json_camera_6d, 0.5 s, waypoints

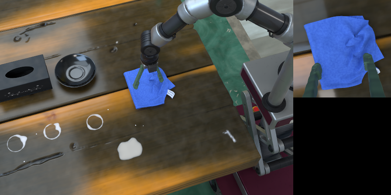R 7 -63 1850, -2 53 85, 95 -26 19, 96. Camera 2354, 2 -52 -85
{"arm": {"position": [0.007, -0.063, 1.850], "rotation": [-0.321, -0.809, 0.492, 0.947, -0.262, 0.188], "gripper": 0.096}}

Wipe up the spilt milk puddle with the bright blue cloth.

{"arm": {"position": [0.006, -0.045, 1.878], "rotation": [-0.322, -0.810, 0.490, 0.947, -0.262, 0.188], "gripper": 0.096}}
